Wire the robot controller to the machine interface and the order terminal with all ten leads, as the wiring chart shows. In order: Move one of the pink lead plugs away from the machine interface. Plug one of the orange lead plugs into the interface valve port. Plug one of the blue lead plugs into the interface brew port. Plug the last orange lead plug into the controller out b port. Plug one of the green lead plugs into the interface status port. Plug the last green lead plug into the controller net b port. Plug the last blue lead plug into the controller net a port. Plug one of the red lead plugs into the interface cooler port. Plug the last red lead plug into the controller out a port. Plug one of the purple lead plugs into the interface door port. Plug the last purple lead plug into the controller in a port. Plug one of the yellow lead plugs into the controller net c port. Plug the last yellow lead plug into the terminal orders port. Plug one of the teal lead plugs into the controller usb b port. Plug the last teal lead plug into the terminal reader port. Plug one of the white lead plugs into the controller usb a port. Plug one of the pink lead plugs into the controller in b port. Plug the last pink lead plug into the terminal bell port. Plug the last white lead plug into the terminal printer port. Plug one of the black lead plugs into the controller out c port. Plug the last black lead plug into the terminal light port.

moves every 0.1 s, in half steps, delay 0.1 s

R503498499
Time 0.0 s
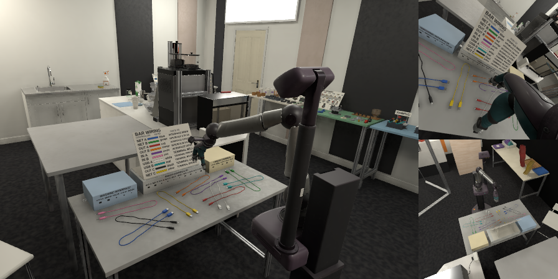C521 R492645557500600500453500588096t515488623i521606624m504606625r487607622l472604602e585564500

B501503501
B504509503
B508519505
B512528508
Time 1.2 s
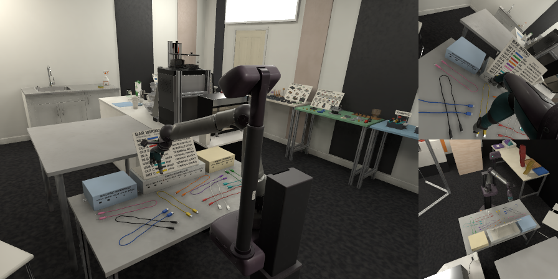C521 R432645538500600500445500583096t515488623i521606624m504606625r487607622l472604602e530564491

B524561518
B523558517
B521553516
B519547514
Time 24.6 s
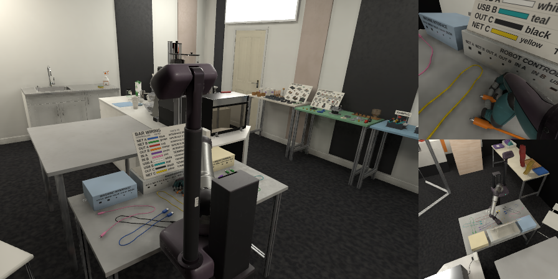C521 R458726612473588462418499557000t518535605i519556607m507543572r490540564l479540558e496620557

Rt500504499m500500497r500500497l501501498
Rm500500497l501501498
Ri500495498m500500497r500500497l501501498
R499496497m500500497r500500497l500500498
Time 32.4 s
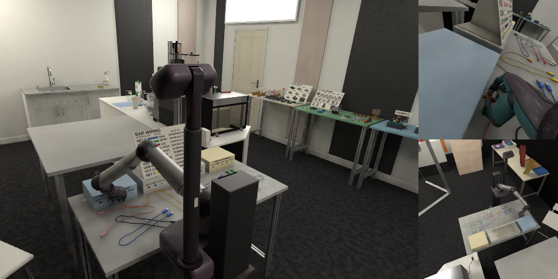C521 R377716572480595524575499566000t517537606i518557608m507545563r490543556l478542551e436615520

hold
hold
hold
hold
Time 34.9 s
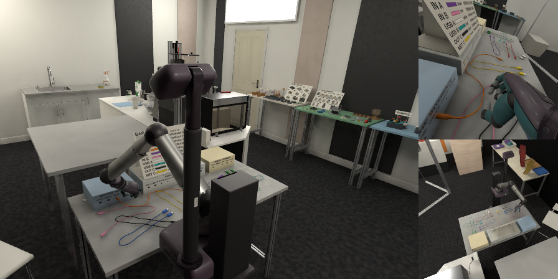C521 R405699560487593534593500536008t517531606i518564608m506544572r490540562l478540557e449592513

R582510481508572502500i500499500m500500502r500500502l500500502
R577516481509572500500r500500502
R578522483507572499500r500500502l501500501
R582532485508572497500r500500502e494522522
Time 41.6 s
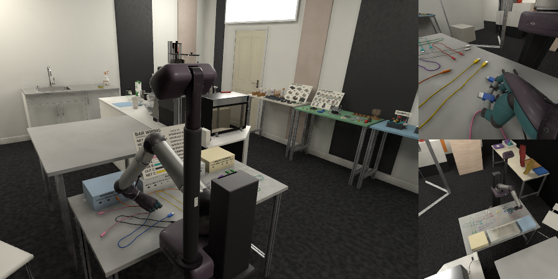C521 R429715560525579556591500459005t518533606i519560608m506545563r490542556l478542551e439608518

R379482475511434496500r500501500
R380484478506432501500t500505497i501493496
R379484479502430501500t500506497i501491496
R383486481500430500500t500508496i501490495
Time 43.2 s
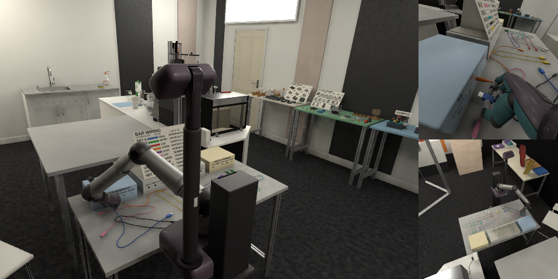C521 R373715559474589538581499558004t519533607i519559609m506545563r490544556l478542550e431614510

hold
hold
R498498508500496496500
R493500515500492491500
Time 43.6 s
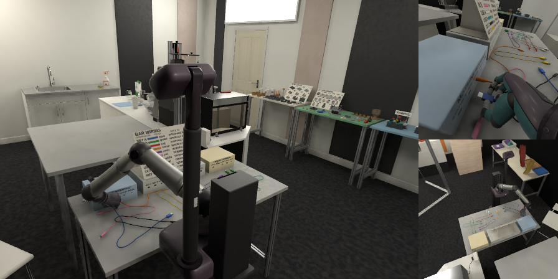C521 R373715559474589538581499558004t519533607i519559609m506545563r489544556l478542550e431614510

R491500520501490489500
R489498519502492490500
R490496517
R491498514
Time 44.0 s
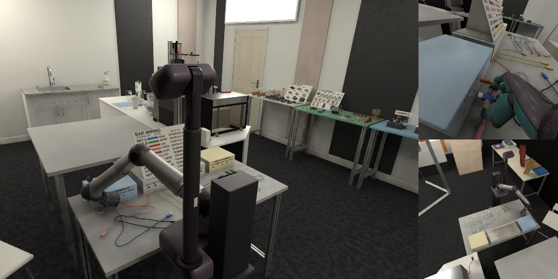C521 R371716562478590538578493562004t519533607i519559609m506545563r489544556l478542550e430617511

R494498513
R495500511
hold
R498498504t501507496i501492495
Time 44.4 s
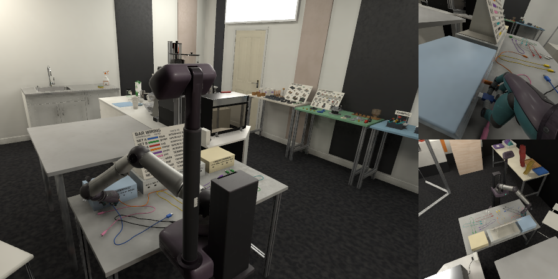C521 R369716565478590538578493562004t518533607i519559609m506545563r489544556l478542550e430619511

Rt501509495i501490494
Rt501510495i501489493
Rt501512494i502487492
Rt502513493
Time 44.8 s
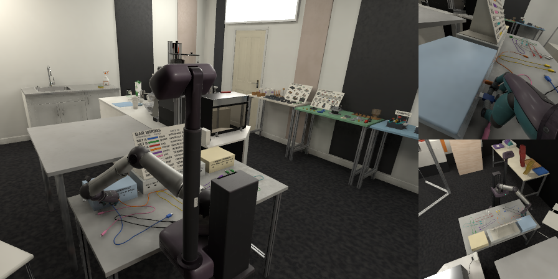C521 R369716565478590538578493562004t518533606i518559609m506545563r489544556l478542550e430619511

Rt502514492i503485490
hold
hold
hold
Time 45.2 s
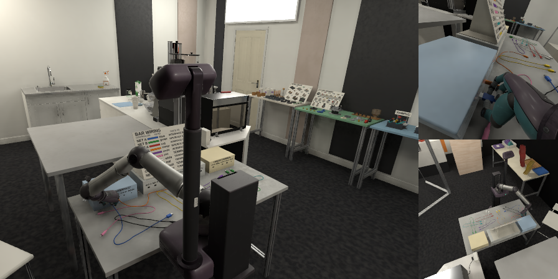C521 R369716565478590538578493562004t519533606i521559608m506545563r489544556l478542550e430619512

hold
hold
hold
R497496503500502500500t502520488i502479485r500499500l500500501
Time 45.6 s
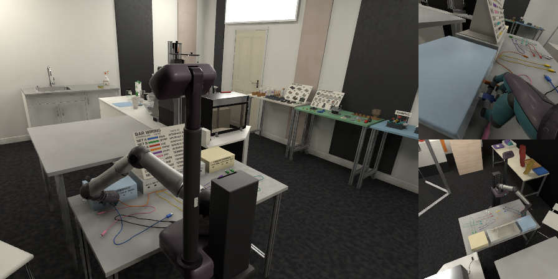C521 R369716565478590538578493562004t519533606i521559608m506545563r489544556l478542550e430619512

R493494506500506500500t503523486i503477483
R490494507500508500500t503524485i503476482
R492494507500510500500i505476482
R491494509499510502500r500501500
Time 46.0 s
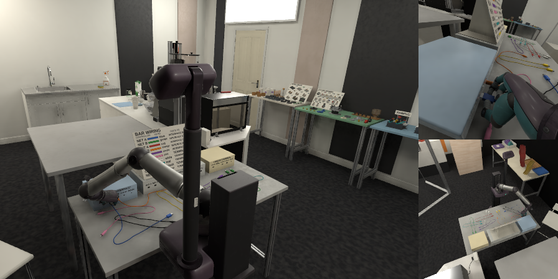C521 R368715565480590539580492560004t518533607i518559609m506545563r490543556l478542551e429622511

R490496513499508502500
R489496515
R489496515502502501500
R490496511
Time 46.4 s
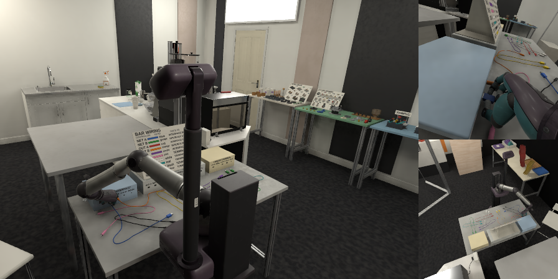C521 R367715566482590539583493556004t517533606i518560609m506545563r490543556l478542551e428625512

hold
hold
hold
hold
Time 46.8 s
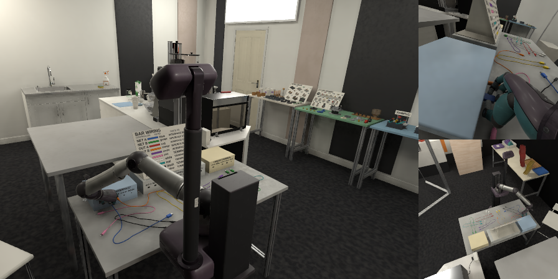C521 R367715567482590540583492555004t516534606i518560609m506545563r490543556l478542551e427625512

hold
hold
R504490495t503515491i504483490
R515480483499498502500t501503499i501497499
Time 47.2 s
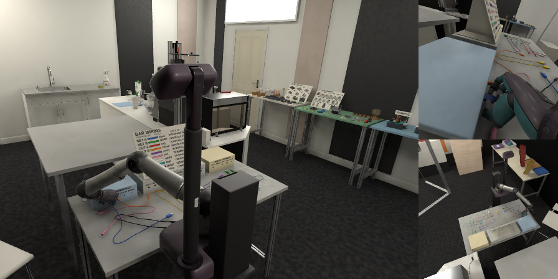C521 R367715567482590540583492555004t516534606i518560609m506545563r490543556l478542551e428625512

R526462472499488502500t500498500i500502500
R537444467500474500500t499496500i499504500
R541444473499454502500t499494501i499507499m500500502r500499501l500499501
R539460487499438502500t501497500i500505499m500499506r500500503
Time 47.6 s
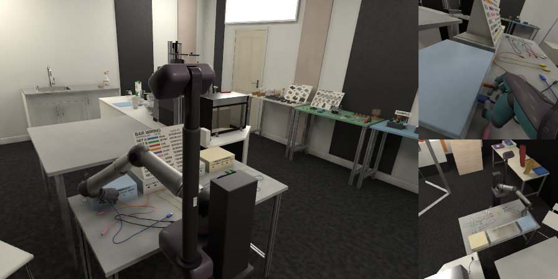C521 R371709563477590538577493564008t516531606i518562609m506545563r490543556l478542551e434609511

R537474497499428502500i500502499m500498507r500499504l501499503e564406494
R536478499499426502500i500500499m500499507r500497505l501498506
R536480499499426502500m500500505r500498506l501499504
R535482501497426501500m500500504
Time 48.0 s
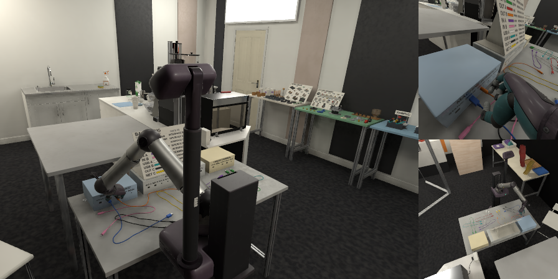C521 R376704561462589524543494590010t517529606i517566608m506543571r490541561l478540556e446594510

R534484503497424501500r500500502l500500502
R536486503497424501500r500500502
R540488505497426501500
R543490507497428501500l501500501
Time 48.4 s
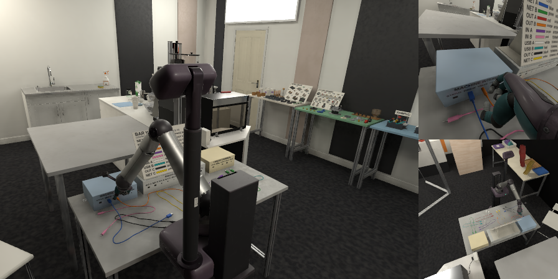C521 R381701561455589504497495600010t517529606i517566608m506543574r490540565l478540558e458586514

R549492509497430501500i500499500
R551492513497430501500
R555492519497430503500l500499501
R559490525497430503500
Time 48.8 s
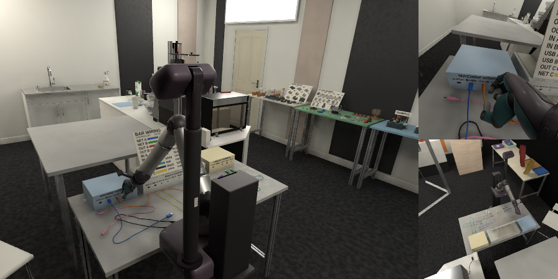C521 R390701561460590483455497589010t517529606i517565608m506543574r490541566l479540559e480587532

R569488532497430503500
R582488538498428504500
R598492545498428504500
R612494554498426504500e643614548
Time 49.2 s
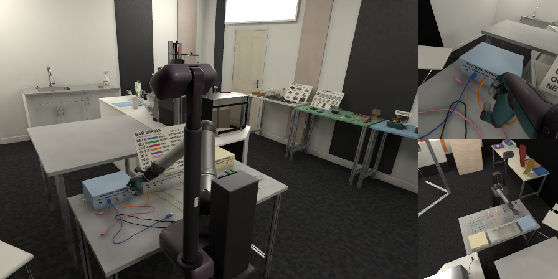C521 R403700565472589465421499561010t517529606i517565608m506543574r490541566l478539560e511603548

R623500559497428503500e608606533
R631508560497432503500e579594524
R635514560497436501500e555584519
R635516560497440501500
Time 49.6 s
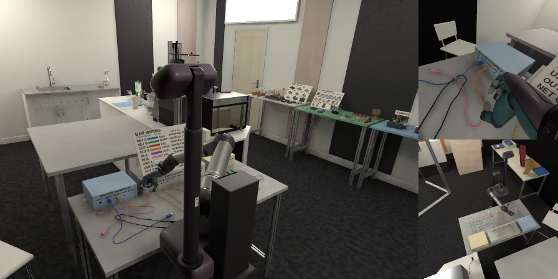C521 R426701575489589456402499522010t517529606i517565608m506543574r490541566l478539560e528620553

R632522559498442499500
R627532559498444499500
R614540553498452499500
R596546545498460499500
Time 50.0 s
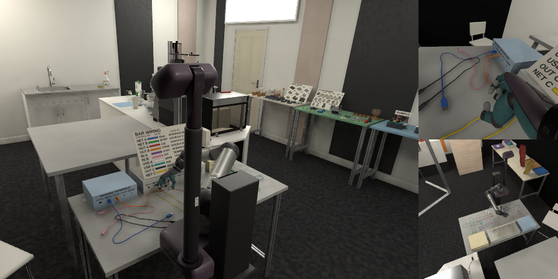C521 R450706585506589454401500486010t517529606i517565608m506543574r490541566l478539560e529630556

R574546534500472500500
R551546524500482500500
R531536514500490500500
hold
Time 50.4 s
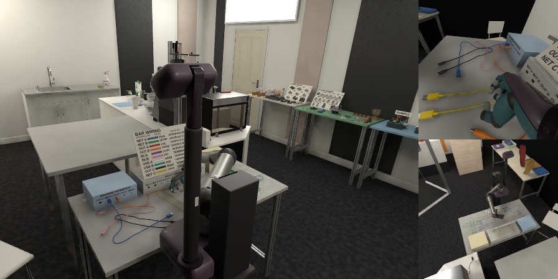C521 R464714591514588455405500470010t517529606i517565608m506543574r490541566l478539560e527638558

R504506500
hold
hold
R500498500
B500499500
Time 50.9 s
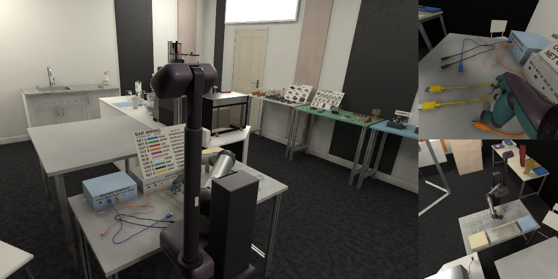C521 R465716592515588455405500468010t517529606i517565608m506543574r490541566l478539560e526639558

B503491500
B508478500
B512466500
B513464500
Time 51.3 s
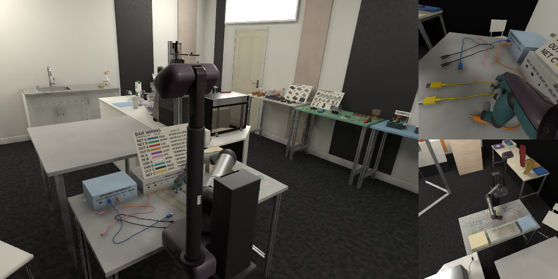C521 R469715599515588456405500468010t517529606i517565608m506543574r490541566l478539560e531639566

B510473501
hold
hold
hold
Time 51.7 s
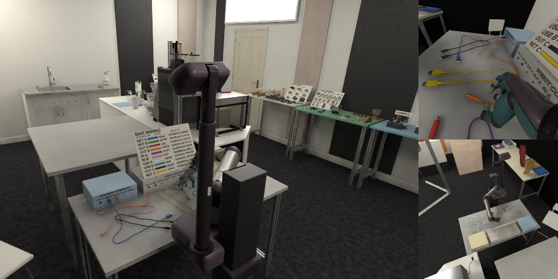C521 R473715606515588455405500468010t517529606i517565608m506543574r490541566l478539560e535638572

hold
hold
hold
hold
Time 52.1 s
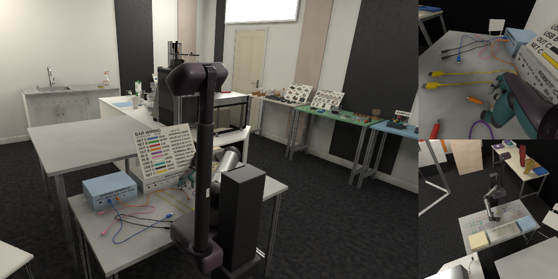C521 R473716605515588455405500468010t517529606i517565608m506543574r490541566l478539560e534639572

R500498496
R505502485
R513506473
R519514458500502500500
R521522450
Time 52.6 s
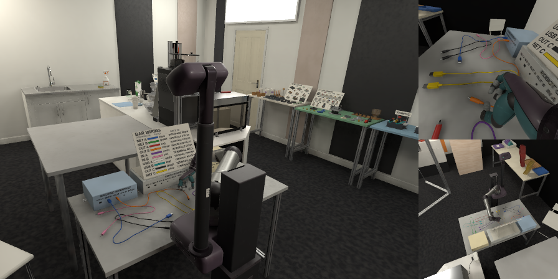C521 R474716603515588455405500468010t517529606i517565608m506543574r490541566l478539560e538637570

R514534460
R508542477
R503538493
R501530498
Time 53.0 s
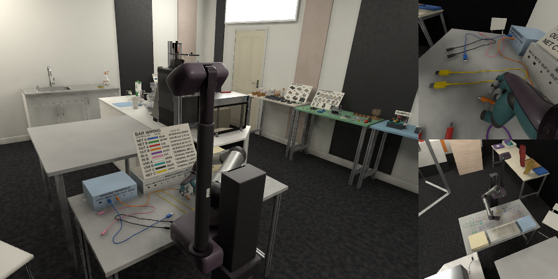C521 R477723597514588455405500469010t517529606i517565608m506543574r490541566l478539560e541639570

hold
hold
hold
hold
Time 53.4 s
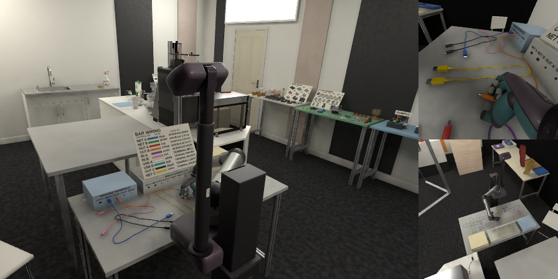C521 R477725597514588455405500469010t517529606i517565608m506543574r490541566l478539560e541640570

Rt501499500
R499500497
R497500497
hold
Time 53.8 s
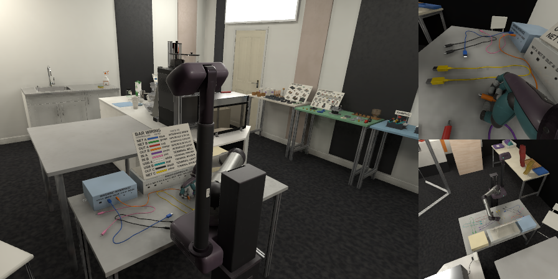C521 R477726597514588455405500469011t518528606i518565608m506543574r490541566l478539560e541640570

R498500495
Ri500501500
Rt499500500
R501500498
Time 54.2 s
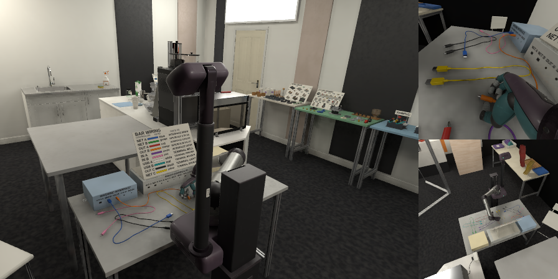C521 R476726597514588455405500469011t518528606i518565607m506543574r490541566l478539560e541640570

Rt499505500i500496500
hold
R499502497t500504500
Rt500502500i501495500
hold
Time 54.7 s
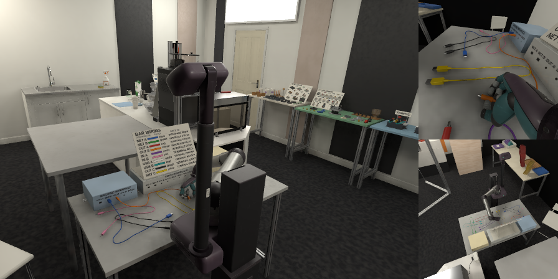C521 R476726597514588455405500469005t518533606i518561607m506543574r490541566l478539560e541640570

R499502497t500498501i501496501
Rt499496501i500496501
Rt499499500i499500500
Rt500506497i500496497m500500499r500500499l501501499
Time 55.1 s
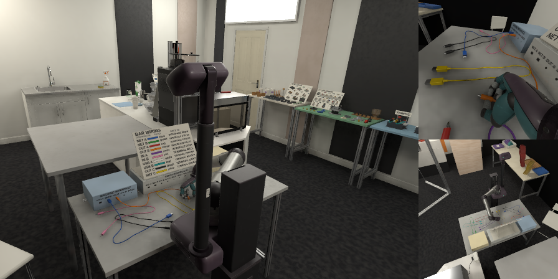C521 R476726597514588455405500469003t518531606i519557608m506543574r490541566l478539560e541640570

Rt501512495i502491494m500500497r500500497l501500497
R501498498t502515493i503488492
R499494497t501513494m500500497r500500497l501500497
R500488496t501512495i503488494m500500497r500500497l501501497
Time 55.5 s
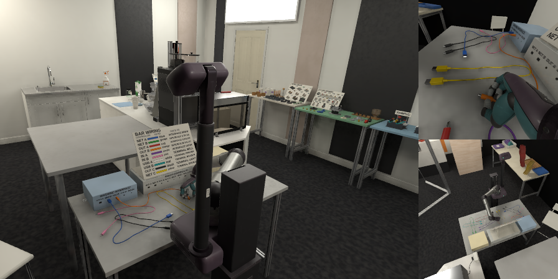C521 R476726597514588455405500469000t518535605i519556606m506543571r490540563l479539557e541640570

R500480496t500507497i501492497m500500497
R502474496t500505498i501494498m500500497r500500497l500500498
R502470496i501494497m500500497r500501497l500500498
R501472498m500500497l500500498
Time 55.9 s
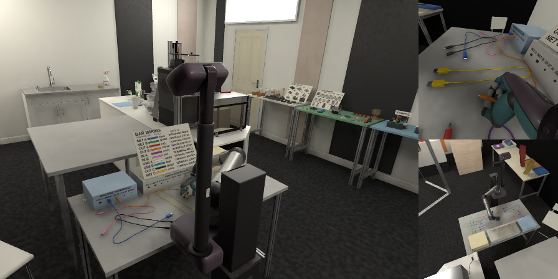C521 R476723596514588455405500469000t518535606i519556608m506543567r490540560l479540554e542637569

R499478497m500500497r500501497l500501498
R499486497
hold
Rm500501499r500501499l500501499
